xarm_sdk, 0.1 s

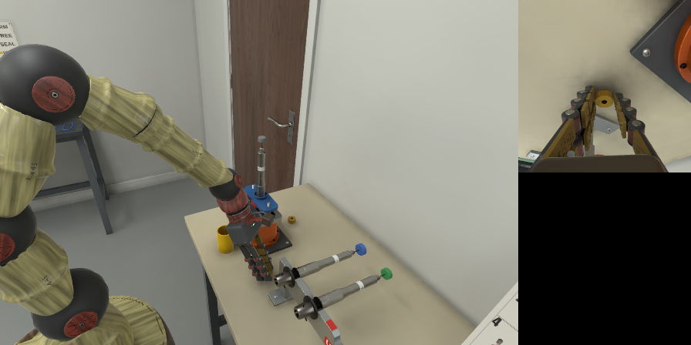R 466 -33 851, 23 -34 -91, 83 55 0, 28. Camera 130 -501 1506, 47 72 -51, 84 -54 2
arm.set_servo_cartesian([465.9, -32.8, 850.9, 179.9, 24.4, 123.5])
arm.set_gripper_position(180)

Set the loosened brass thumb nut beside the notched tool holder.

arm.set_servo_cartesian([466.4, -32.8, 849.8, 179.8, 24.3, 123.5])
arm.set_gripper_position(425)
